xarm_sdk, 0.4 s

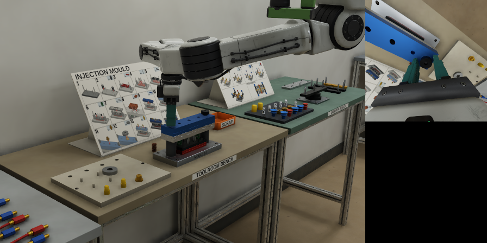R 808 -27 141, 0 0 -100, -40 92 0, 38. Base. Camera 229 1244 570, 37 -88 -30, -92 -40 2
arm.set_servo_cartesian([808.2, -27.1, 140.6, -179.9, 0.2, -156.6])
arm.set_gripper_position(339)
base.move(0.0, 0.0, 0.0)

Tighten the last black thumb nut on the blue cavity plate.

arm.set_servo_cartesian([808.0, -27.2, 140.9, -179.9, 0.1, -101.8])
